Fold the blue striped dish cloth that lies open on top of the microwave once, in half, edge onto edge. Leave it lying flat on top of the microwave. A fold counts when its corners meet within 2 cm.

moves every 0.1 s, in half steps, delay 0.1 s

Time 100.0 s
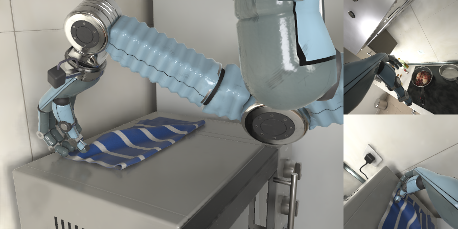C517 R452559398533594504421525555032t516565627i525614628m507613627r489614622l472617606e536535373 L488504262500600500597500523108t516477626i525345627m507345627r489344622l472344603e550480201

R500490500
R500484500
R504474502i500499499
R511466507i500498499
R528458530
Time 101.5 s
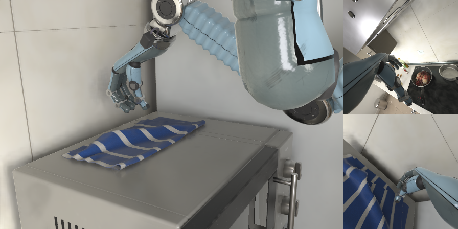C517 R478551441524597502420518557032t516565627i525613627m507613627r489614622l472617606e557534393 L488504262500600500597500523108t516477626i525345627m507345627r489344622l472344603e550480201

R530522552502502503500
R520518537501502502500
R513514525
R507508512
hold
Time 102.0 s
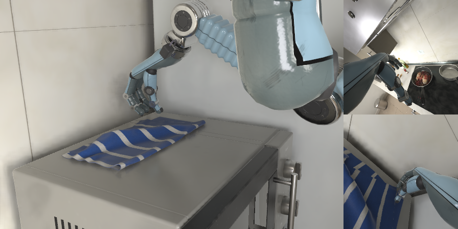C517 R484556453521598502420516558032t516565627i525613627m507613627r489614622l472617606e564535396 L488504262500600500597500523108t516477626i525345627m507345627r489344622l472344603e550480201

hold
hold
R500510500
R501518502
R501518502
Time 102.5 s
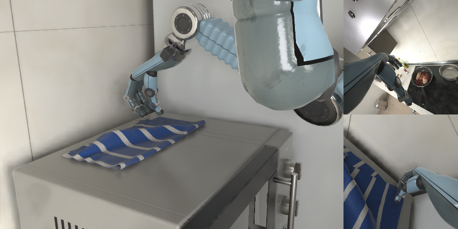C517 R484559453521598502420516558032t516565627i525613627m507613627r489614622l472617606e564536396 L488504262500600500597500523108t516477626i525345627m507345627r489344622l472344603e550480201

R500512500
R502508499
R504502502
R507502507
R510502513
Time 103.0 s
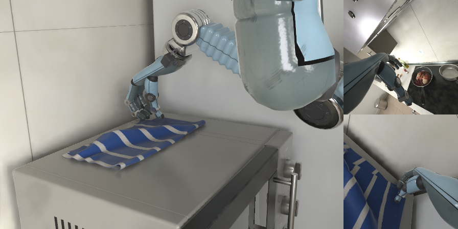C517 R484560454521598502420516558032t516565627i525613627m507613627r489614622l472617606e564537396 L488504262500600500597500523108t516477626i525345627m507345627r489344622l472344603e550480201

R514500515
R514500515
R514500515
R517500516
R516502514i499501501
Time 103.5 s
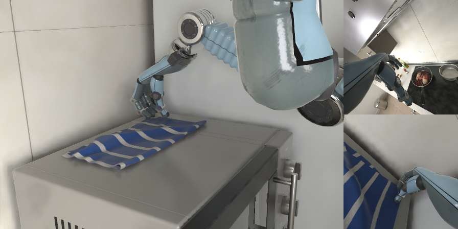C517 R488560458521598502420516558032t516565627i525613627m507613627r489614622l472617606e566536397 L488504262500600500597500523108t516477626i525345627m507345627r489344622l472344603e550480201

R511502510
R506500506500500500500
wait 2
Ri501501500
R502502499
R503502498
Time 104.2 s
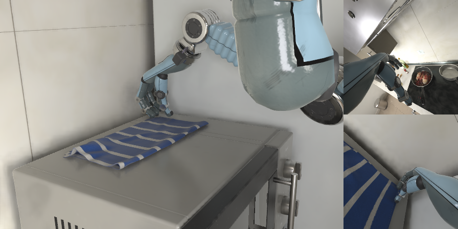C517 R490560460521598502420516558032t516565627i525613628m507613627r489614622l472617606e567536398 L488504262500600500597500523108t516477626i525345627m507345627r489344622l472344603e549480201

R505502497
R507502496
R507502496
R507502496
R505502497
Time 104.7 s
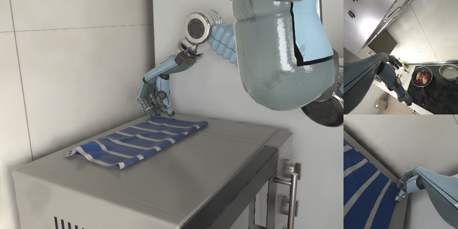C517 R491560459521598503420515558032t516565627i525614627m507613627r489614622l472617606e569537398 L488504262500600500597500523108t516477626i525345627m507345627r489344622l472344603e549480201

R503502498
hold
hold
hold
Ri500499500
hold
Ri500499501
hold
hold
hold
hold
Ri500501500
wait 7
R502496499i500501500
R502490499
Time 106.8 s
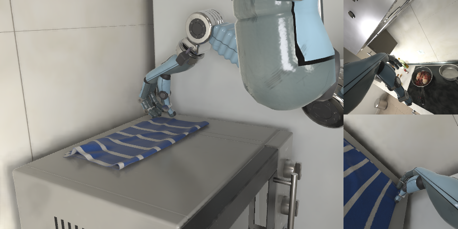C517 R491560459521598502420516558032t516565627i525613627m507613627r489614622l472617606e569537398 L488504262500600500597500523108t516477626i525345627m507345627r489344622l472344603e550480201

R498480497
R493468488
R481456465
R466450441i500499500
R456460429501500497500
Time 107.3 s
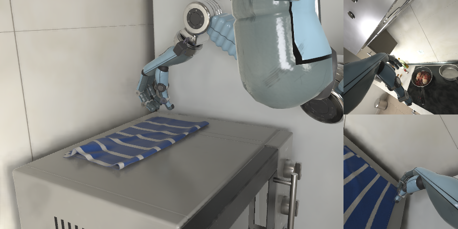C517 R488552453521598503420516558032t516565627i525614627m507613627r489614622l472617606e566535397 L488504262500600500597500523108t516477626i525345627m507345627r489344622l472344603e549480201

R452472422501498497500
R450482420501498497500
R451488417
R451494417498498497500
R449498418
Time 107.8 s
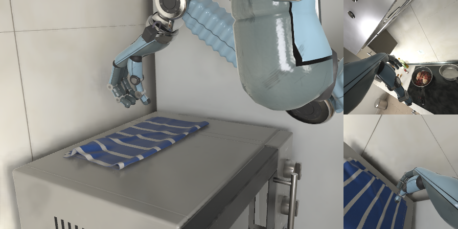C517 R476547434523597504420517558032t516565627i525613627m507613627r489614622l472617606e557534393 L488504262500600500597500523108t516477626i525345627m507345627r489344622l472344603e550480201

R449502418499498498500
R451506417501498497500
R451510417501498497500
R452514422
R459516434499500498500
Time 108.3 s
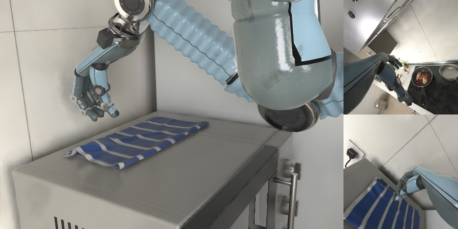C517 R461548409526596504420519557032t516565627i525613627m507613627r489614622l472617606e543534381 L488504262500600500597500523108t516477626i525345627m507345627r489344622l472344603e549480201

R470514448
R480512463499498498500
R487510475
R492504486
hold
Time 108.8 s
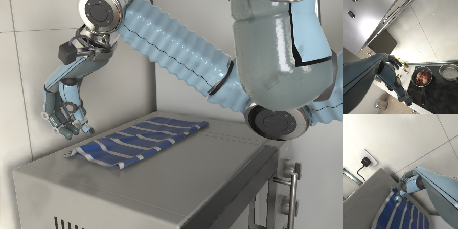C517 R454551398528596504420521556032t516565627i525613627m507613627r489614622l472617606e538534375 L488504262500600500597500523108t516477626i525345627m507345627r489344622l472344603e550480201

R502500499
hold
R502502499
R497510499502500499500
R494522499503500498500
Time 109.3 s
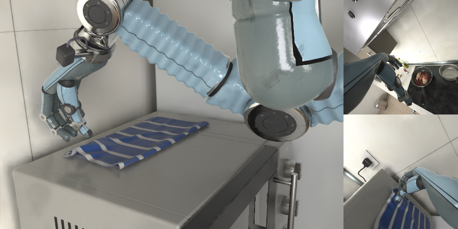C517 R454552397528596504420521556032t516565627i525613627m507613627r489614622l472617606e538535375 L488504262500600500597500523108t516477626i525345627m507345627r489344622l472344603e549480201

R493528497
R495530496
R496524498
R500518500
hold
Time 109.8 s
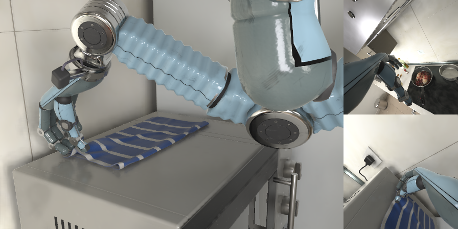C517 R452559397529596505420521556032t516565627i525613627m507613627r489614622l472617606e539538374 L488504262500600500597500523108t516477626i525345627m507345627r489344622l472344603e550480201

R500502500
R495502503i500501500
R491500508
R492500510
R491500508
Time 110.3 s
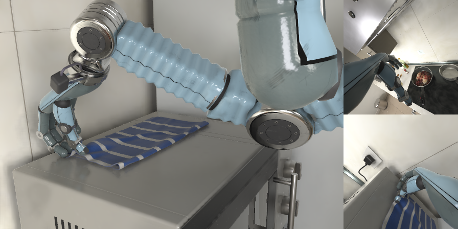C517 R451560398529596505420521556032t516565627i525613627m507613627r489614622l472617606e538536373 L488504262500600500597500523108t516477626i525345627m507345627r489344622l472344603e550480201

R494500506
hold
R500498500i500502501
R500494500
R500488500
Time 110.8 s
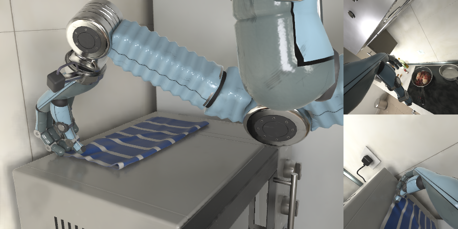C517 R450560399529596505420521556032t516565627i525614627m507613627r489614622l472617606e537535373 L488504262500600500597500523108t516477626i525345627m507345627r489344622l472344603e550480201

R502484499t500504501i500496500m500495500r500495500l500495500
R506476501t500505502i500490500
R512470509i500495499m500495500r500495500l500495500
R530464533501500502500t500505498i500495499m500495500r500495500l500495500
R546464559t500504499i500495499m500495500
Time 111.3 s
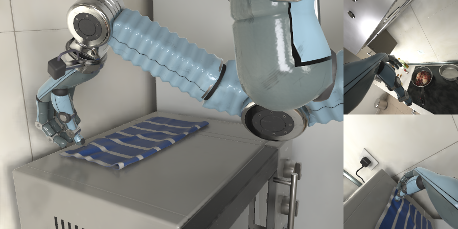C517 R452554401528596506420521556021t516570628i525607627m507608627r489609622l472611606e538533376 L488504262500600500597500523108t516477626i525345627m507345627r489344622l472344603e550480201

R554472572500500504500t499500499i500497500m500497500
R556484578500502507500t500499500
R552494581501502506500t499496500
R551500579500502504500t500500499
R550506577500502504500t500502499
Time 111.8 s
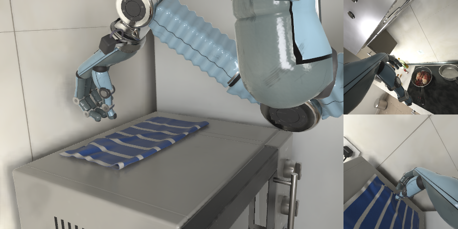C517 R466549422523597506419516557016t516571627i525604627m507604627r489606622l472608606e551535388 L488504262500600500597500523108t516477626i525345627m507345627r489344622l472344603e549480201

R550508580501502506500
R551512582501502506500
R550516580503502505500
R547520579503502505500
R545522576501502506500
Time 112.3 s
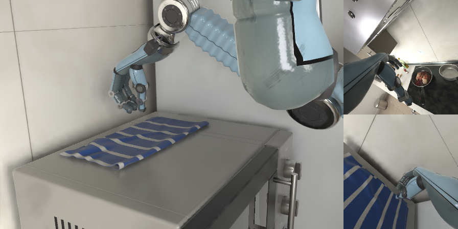C517 R479552444518598506419511558014t516574626i525604627m507604627r489606622l472608606e564537396 L488504262500600500597500523108t516477626i525345627m507345627r489344622l472344603e550480201

R538522566
R529520550502502503500
R519514535502502503500
R515510524
R509506511
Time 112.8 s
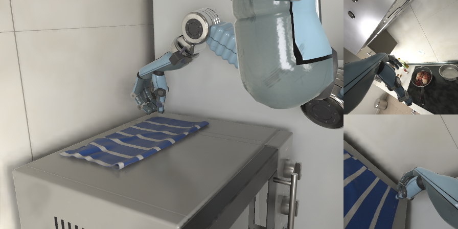C517 R486557459514599507420508559014t516574626i525604627m507604627r489606622l472608606e569538398 L488504262500600500597500523108t516477626i525345627m507345627r489344622l472344603e549480201

hold
hold
R500498500
hold
R499500498
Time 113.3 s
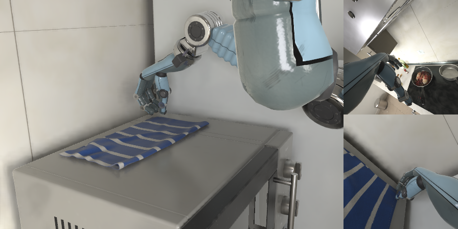C517 R487558460514599507420508559014t516574626i525604627m507604627r489606622l472608606e570538398 L488504262500600500597500523108t516477626i525345627m507345627r489344622l472344603e550480201

R500504496501502502500
R500510493502500503500
R501512494502500503500
R501512497
R500506500501500502500
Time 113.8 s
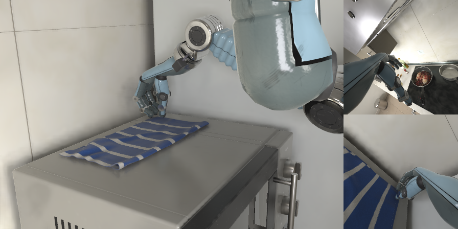C517 R487561459513599508420505560014t516574626i525604627m507604627r489606622l472608606e571540397 L488504262500600500597500523108t516477626i525345627m507345627r489344622l472344603e550480201

R502502499
R505500497
R510500496
R512500497
R511500498
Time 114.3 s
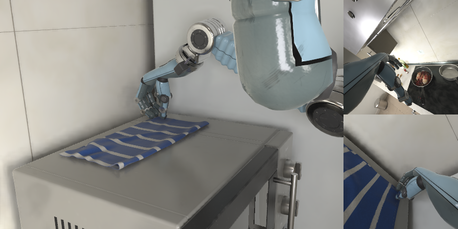C517 R488561459512599509420504560014t516574626i525604627m507604627r489606622l472608606e572541397 L488504262500600500597500523108t516477626i525345627m507345627r489344622l472344603e550480201

R506500499i500501501
R504500500t500498500i500503501m500503500r500502500l500502500
R504500500i500504501
R505502497499498498500t500498501i500506500m500505500r500504500l500504500
R507502496t500497500i500506500
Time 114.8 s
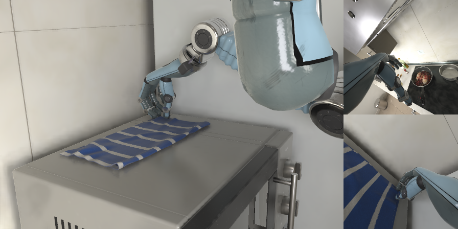C517 R490561459512599509420504560018t516572626i525606628m507607627r489607622l472610606e574542397 L488504262500600500597500523108t516477626i525345627m507345627r489344622l472344603e550480201

R505502497500498500500t500493501i500507500m500504500r500505500l500505500
R505502497t501496500i500506500m500503500
R505502497500498500500t500495501i500507500m500504500r500504500l500504500
R505502497t500499500i500507500m500504500r500503500l500504500
R505500497502498499500i501505501m500502500l500502500
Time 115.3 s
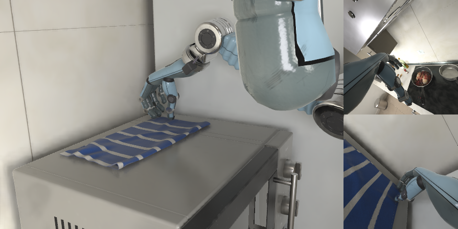C517 R491561458512599509419504558031t516566628i525614627m507612627r489613622l472615606e575543397 L488504262500600500597500523108t516477626i525345627m507345627r489344622l472344603e550480201

R505500497t501497498i501506501m500504500r500504500l500504500
R505502497t500495499i501505500m500504500r500505500l500504500
R507502496t500494500i500506500m500505500r500505500l500505500
R507502496500498500500t500494500i500507500m500506500r500506500l500506500
R505502497i500506500
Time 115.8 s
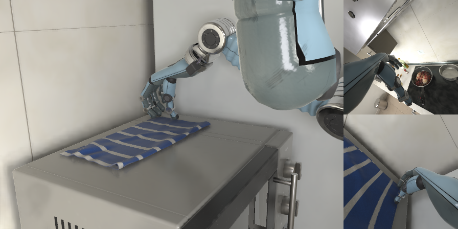C517 R493561457512599510418504557044t516560627i525623627m507618627r489619622l472622607e577544397 L488504262500600500597500523108t516477626i525345627m507345627r489344622l472344603e549480201

R505502497t500494500i500507500m500505500r500505500l500505500
R505502497
R505502497500500500500t500493500i500506500m500505500r500505500l500505499
R505502497
R505502497t500493500i500505500m500505500r500505500l500505500
